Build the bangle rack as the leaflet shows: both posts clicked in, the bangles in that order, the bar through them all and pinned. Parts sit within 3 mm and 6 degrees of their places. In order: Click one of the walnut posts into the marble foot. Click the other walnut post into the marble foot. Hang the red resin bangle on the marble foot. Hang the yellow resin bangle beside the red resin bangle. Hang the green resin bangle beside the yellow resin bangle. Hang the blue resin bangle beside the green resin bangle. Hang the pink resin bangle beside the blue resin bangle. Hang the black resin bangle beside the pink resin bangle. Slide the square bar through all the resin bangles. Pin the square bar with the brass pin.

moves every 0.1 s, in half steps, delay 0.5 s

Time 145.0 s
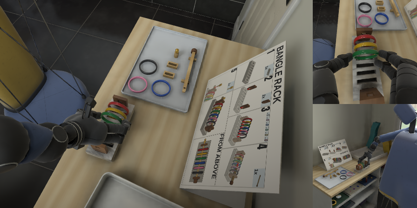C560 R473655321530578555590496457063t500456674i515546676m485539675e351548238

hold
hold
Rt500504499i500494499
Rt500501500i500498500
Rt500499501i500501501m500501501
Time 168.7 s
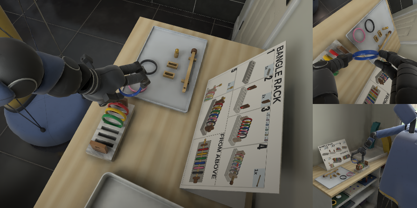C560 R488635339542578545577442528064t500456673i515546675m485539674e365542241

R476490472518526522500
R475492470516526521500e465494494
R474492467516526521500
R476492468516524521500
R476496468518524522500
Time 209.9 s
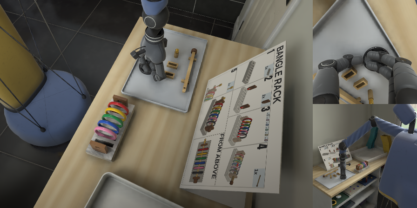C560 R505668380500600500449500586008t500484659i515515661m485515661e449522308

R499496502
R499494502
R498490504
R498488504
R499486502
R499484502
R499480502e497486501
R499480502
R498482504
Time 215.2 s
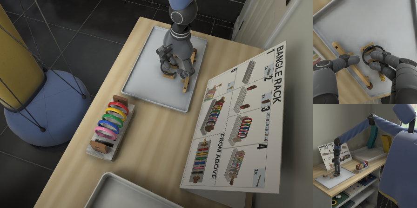C560 R527659379507600505434501575026t500475659i515523660m485524660e450517312

R489500508533506474500t500491511i500514516m500513516
R489504508532508476500t500492510i500504505m500505505e433580424
R492508507532510476500t500491512i500504508m500504508
R493510510532508476500t500497503i500500501m500500501
R492516507530508479500t500492504i500510506m500510506e440588450
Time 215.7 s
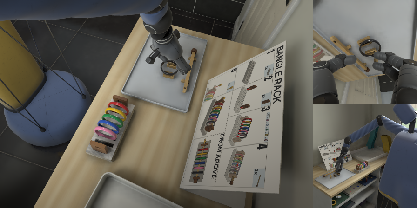C560 R525653382531591527435500576043t500467659i515532661m485532661e434523287

R490522506525506481500t500493502
R496524504515504487500
R496524503t500498501m500502501
R501514503
R499510502
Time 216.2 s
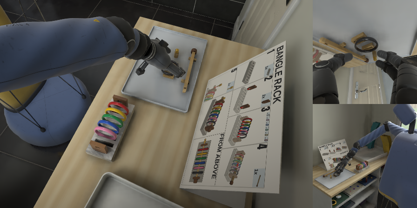C560 R523654384552572546440492580067t500454674i515543674m485543674e417542268

R499504502
hold
hold
hold
hold
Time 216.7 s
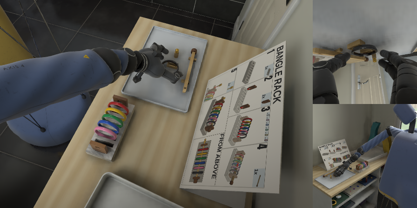C560 R523659384559562552442487580082t500447676i515552678m485552678e411554264

R499498502t500501500i500499500m500499500
R499500502t500504500i500497500m500497500
R499504502t500502500
R499504502t500503500i500497500
R499502502t500500501i500499500
Rt500499500
Rt500499500
hold
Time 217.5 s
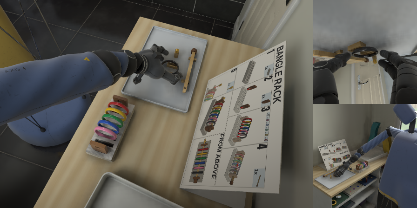C560 R523660384559561553442487580080t500448676i515551678m485551678e411555264

Rt500501500
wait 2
Rt500505496i500495496m500495497
hold
Rt500505494i500495494m500494494
Rt500503501i500498501m500498501
Rt500505502i500496502m500497502
Rt500507502i500494502m500497502
Ri500492500m500496500
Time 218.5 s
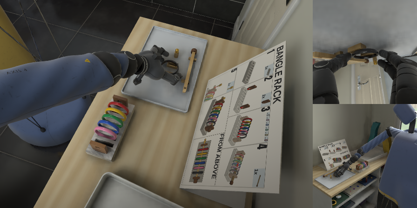C560 R523661384559561553442487580074t500451676i515547677m485548677e411556264

Rt500506499i500492499m500497499
hold
hold
R498496504t500505499
R498492504
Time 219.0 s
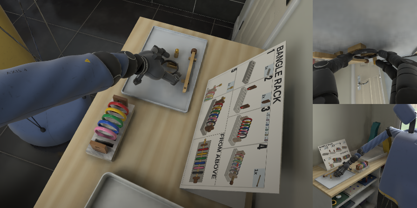C560 R523661384559561553442487580066t500455674i515546676m485542676e411556264

R499484502
R497476501e499484497
R496462498
R493448496
R489438495502502501500
R487434489503504504500e479458483
R479446479508510511500
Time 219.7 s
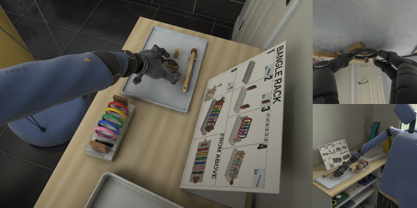C560 R523660384559561553442487580064t500456674i515546676m485539675e411555264

R476462468513520518500
R472480462516524521500
R473486460516524521500
R473490464518526522500
R476490468518526522500e466494479
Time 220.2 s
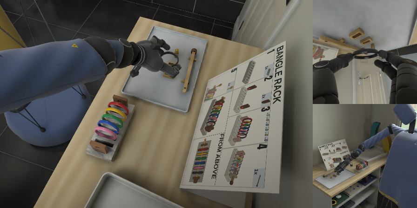C560 R521649383559561552443486581064t500456674i515546676m485539675e407546261

R477490466516524521500
R478490464515524523500
R474492462517526524500
R474492462518526522500
R474492462516526521500e464494482
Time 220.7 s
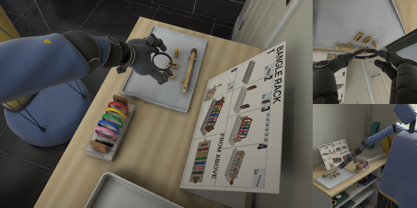C560 R514641372559564549466465587064t500456674i515546676m485539675e396543254

R474490462516524521500
R475490465518524522500
R473492464518526522500
R472492466515526523500
R472492466515524523500
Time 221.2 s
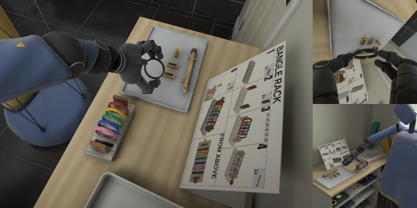C560 R508640363556568546493448585064t500456674i515546676m485539675e387542249

R475492465518524522500
R475490461518526522500
R476490463516526521500
R476492463516524521500
R476494463518524522500
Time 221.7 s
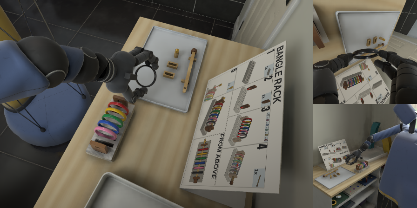C560 R500638351553572545527436572064t500456674i515546676m485539675e377541245

R475492461517526524500e466484492
R474490462515524523500
R473490464516524521500
R474490462518526522500
R472490462518526522500
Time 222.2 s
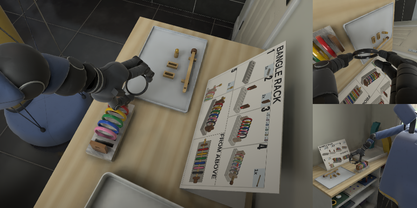C560 R494636342549575545552434553064t500456674i515546676m485539675e366541241

R474490462516524521500e465494494
R476492463516524521500
R477492466515524523500
R475494465517526524500
R474490462518526522500
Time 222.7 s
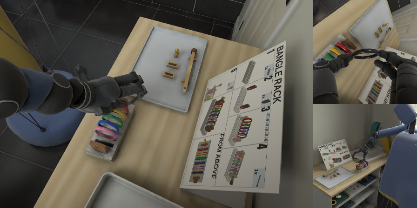C560 R486635330544577546577441524064t500456674i515546676m485539675e356539239

R471490463518524522500
R471488463516524521500
R473490464516526521500
R474492462518526522500e466500496
R474498462518524522500
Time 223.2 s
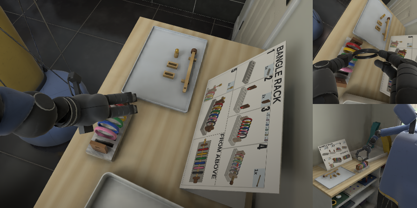C560 R479633320539578549590457496064t500456674i515546676m485539675e347538237

R478512469515522519500
R483530476510518516500
R491540487506510510500
R495546497
R496548503
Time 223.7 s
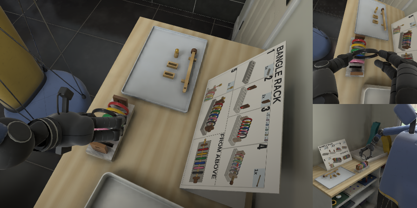C560 R473631310537577552593476471064t500456674i515546676m485539675e337539236

R497548505e510512503
R497542505
R498534504
R497524501
R497514501
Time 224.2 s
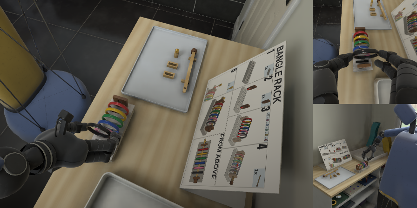C560 R468640303534576556589493455064t500456674i515546676m485539675e334543236

R499504502
hold
hold
R499498502
hold
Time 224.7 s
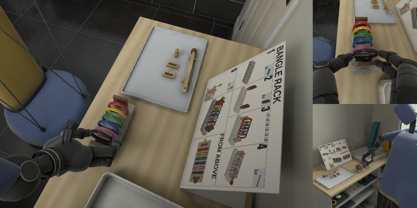C560 R468651304534576556589493455064t500456674i515546676m485539675e337546236

R497500501
R497504501498498499500
R499506502
R498508504
R498508504
R498508504
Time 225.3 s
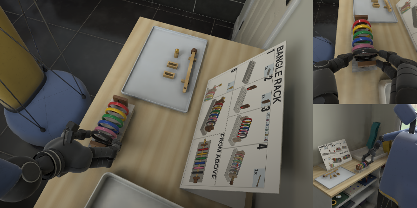C560 R468652304534576555589493455064t500456674i515546676m485539675e337546236

R499506502
R499506502
R498504504
hold
hold
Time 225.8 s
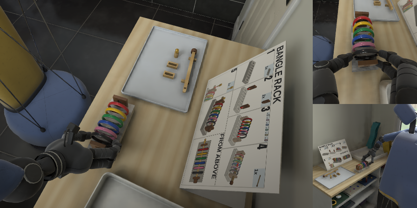C560 R468655304534576555589492456064t500456674i515546676m485539675e338547236

R499498502
hold
hold
hold
Rt500504499i500493499
Rt500501500i500498500
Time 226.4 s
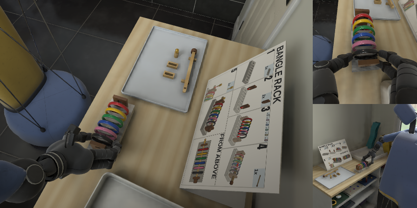C560 R468657304534576555589492456064t500456674i515546676m485539675e338548236

Rt500499501i500501501m500501501
Rt500498502i500502502m500502503
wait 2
Rt500497501i500503501m500506502
Rt500494501i500505501m500513502
R500498504t500496500i500503500m500515502
R501498503t500494500i500503500m500520501
R501496503
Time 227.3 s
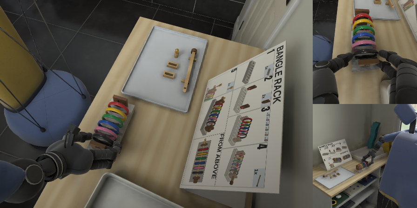C560 R468656303534576555589492456067t500454676i515548677m485538676e338548236

R499492502m500503500
R496488503m500497500
R497480501
R499474502t500499500
R499472502e499488497
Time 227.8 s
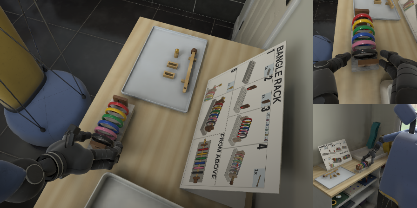C560 R468656304534576555589492456081t500449677i515552678m485552679e338548236

R499474502
R499478502
R499484502
hold
hold
